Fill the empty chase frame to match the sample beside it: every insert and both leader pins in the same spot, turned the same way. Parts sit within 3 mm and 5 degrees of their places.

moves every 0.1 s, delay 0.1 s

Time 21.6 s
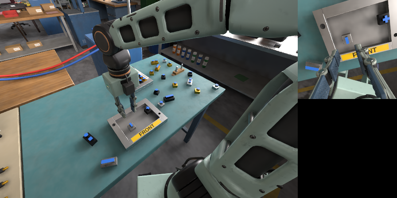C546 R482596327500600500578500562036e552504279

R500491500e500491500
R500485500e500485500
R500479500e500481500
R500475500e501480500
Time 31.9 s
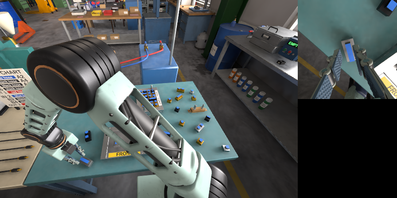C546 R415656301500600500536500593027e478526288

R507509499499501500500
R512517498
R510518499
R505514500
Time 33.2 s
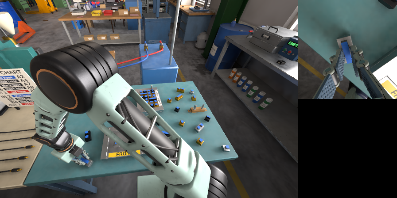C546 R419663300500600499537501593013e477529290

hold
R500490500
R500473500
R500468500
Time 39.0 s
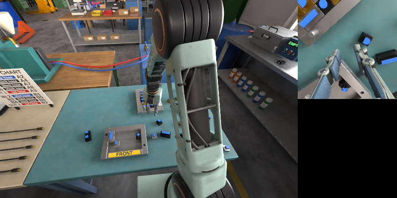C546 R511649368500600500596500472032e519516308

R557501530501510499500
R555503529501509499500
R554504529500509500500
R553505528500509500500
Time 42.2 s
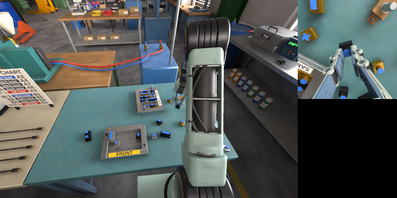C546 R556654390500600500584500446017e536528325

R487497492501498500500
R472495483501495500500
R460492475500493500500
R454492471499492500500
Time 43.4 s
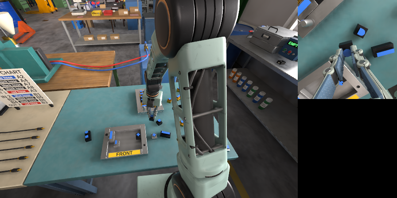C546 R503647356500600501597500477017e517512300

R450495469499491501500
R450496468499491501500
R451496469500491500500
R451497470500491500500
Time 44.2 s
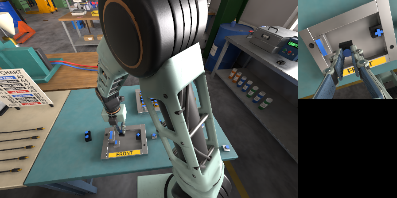C546 R462646331500600500600500503017e505511289

R467505478500494500500
R477506486500496501500
R488508493
R496508498
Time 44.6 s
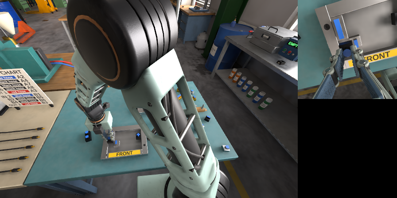C546 R449648323500600500599500511017e497513287

R500506500
R500504500
hold
hold
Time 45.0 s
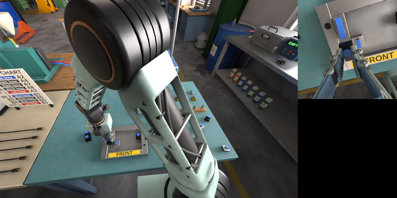C546 R449651323500600500599500511017e495515288

hold
R500506499500499500500
R499514498
R499516499
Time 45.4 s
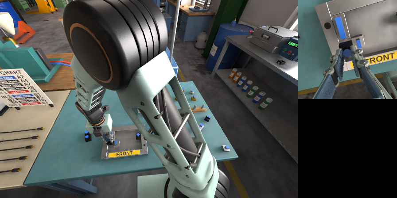C546 R448653322500600500599500512017e495515289

R499513500
R500511501
R500511501
R500509501
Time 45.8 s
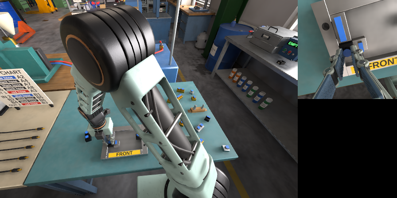C546 R448659322500600500599500512017e491518291

R499507501
hold
hold
R500501500500499500514
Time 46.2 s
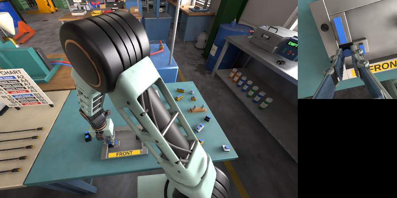C546 R448661323500600500599500512017e489520293

R500501500500499500510
R500501500500500500500
hold
R500498500
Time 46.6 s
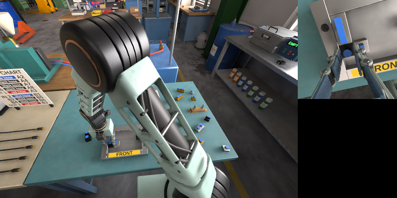C546 R448661323500600500599500512027e489520293

R500489500
R502480502
R512480511501501500500
R524485523501502500500
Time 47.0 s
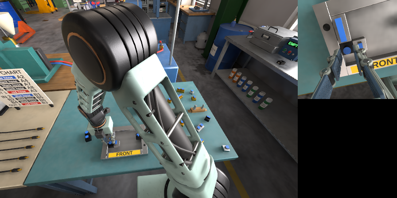C546 R449656323500600500599500512027e492518291

R534487534501503500500
R540489540502504500500
R543490542502504500500
R544491543502504500500
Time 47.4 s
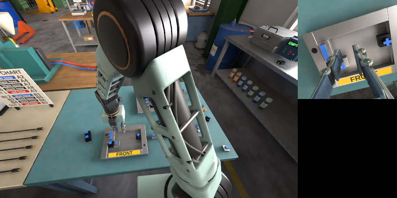C546 R464650339499600503600500507027e501514293

R543491543503504500500
R543491543503504500500
R544492543503504499500
R544494544503504499500
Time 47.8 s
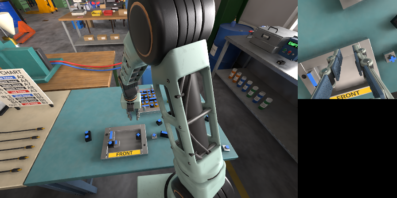C546 R483646357499600507600501501027e510513298

R543496544503505500500
R544497544503505500500
R544499544503504499500
R544500544503504499500
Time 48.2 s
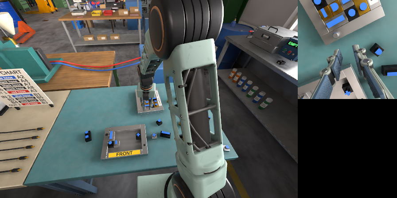C546 R502644376500599510600500495027e516515306

R544502544503504500500
R545503544503504500500
R544504544503504499500
R543504544504504499500
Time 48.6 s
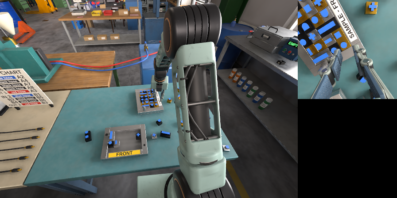C546 R522645396501599513599500489027e523521316

R544504544504504499500
R544505543503504500500
R544505544503504500500
R544506544504505499500
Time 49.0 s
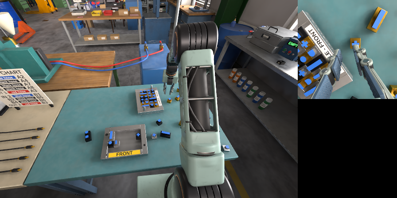C546 R541647415503599517599500483027e531530327

R543506544504505499500
R544507544504504499500
R542508541503503499500
R538509538503503499500
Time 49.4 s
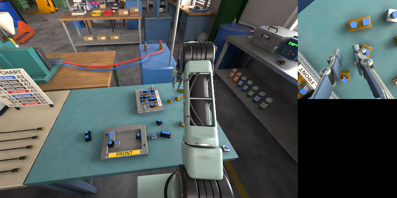C546 R560650433505598520597500476027e540545338

R530509531503503499500
R521510522503503499500
R511509512
R503509504
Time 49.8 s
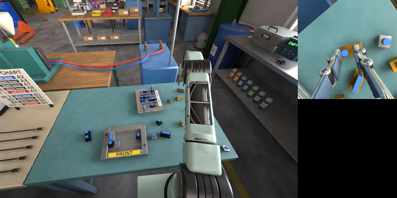C546 R572654445507597522596500472027e547563346

R499506501
hold
hold
hold
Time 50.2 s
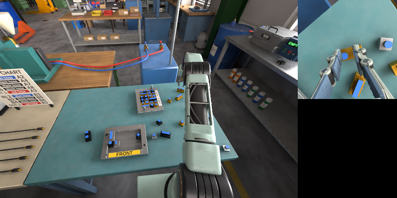C546 R572656446507597523596500472027e548566347

R500500500500500500536
R500500500
hold
hold
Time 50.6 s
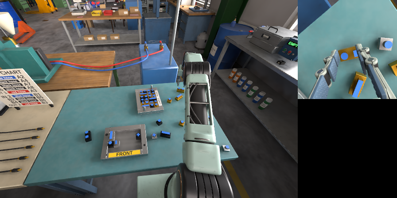C546 R572656446507597523596500472046e548566347

hold
hold
R500501499
R500509494
R501516490
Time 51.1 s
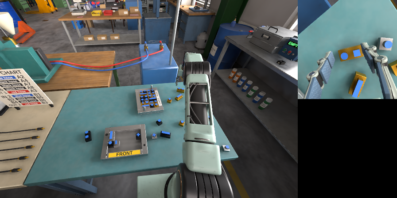C546 R572656445507597523596500472063e548565346

R500517492
R500514496
R500508499
R500503500
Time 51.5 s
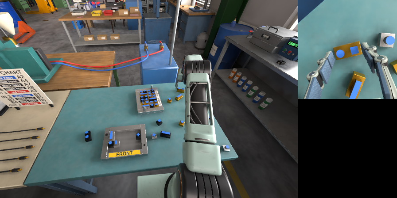C546 R572663442507597523596500472063e548564346

R500500500
hold
R500500500500500500474
hold
hold
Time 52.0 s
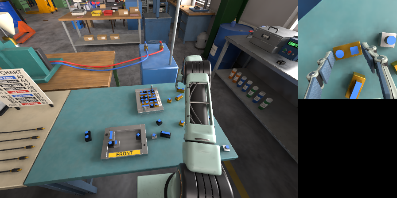C546 R572663442507597523596500472061e548564346

hold
hold
hold
R500497500
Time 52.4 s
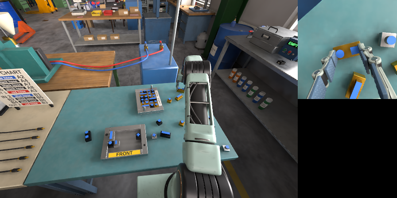C546 R572663442507597523596500472048e548564346

R500482500
R500466501
R500471500
R500487500
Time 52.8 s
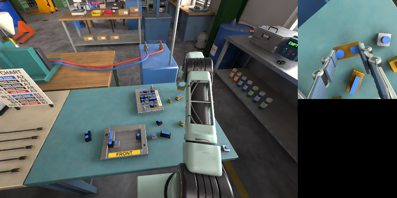C546 R572655442507597523596500472048e547561345

hold
hold
hold
hold
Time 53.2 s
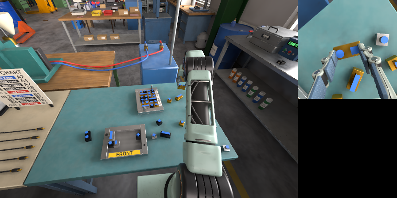C546 R572654442507597523596500472048e547560345

R489495487500499500500
R476491473500498500500
R464488462500497500500
R461489457499496500500
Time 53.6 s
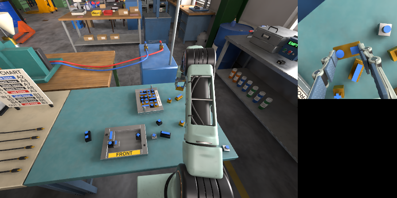C546 R565652435506597524597500474048e544551341

R459490454499496500500
R458489453499496500500
R458489454499496500500
R458491454498496501500
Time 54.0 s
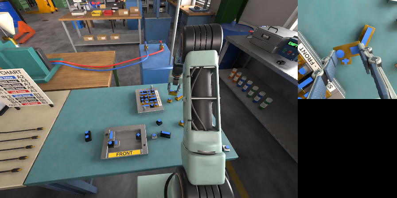C546 R547648415505597525598500480048e535532329

R459491455498496501500
R458490454499496500500
R458490454499496500500
R457491454499496500500
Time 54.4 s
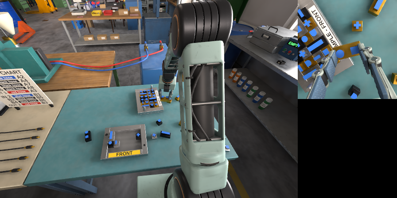C546 R529645395503597525599500486048e527519315

R459492456499496500500
R459492455499496500500
R458493454499496500500
R458496454499496500500
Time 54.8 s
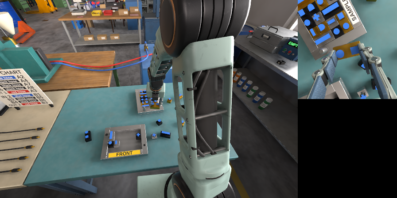C546 R511641376502597525600500492048e520511300

R458499454499496500500
R458501455500496500500
R458501455500496500500
R458502454499496500500
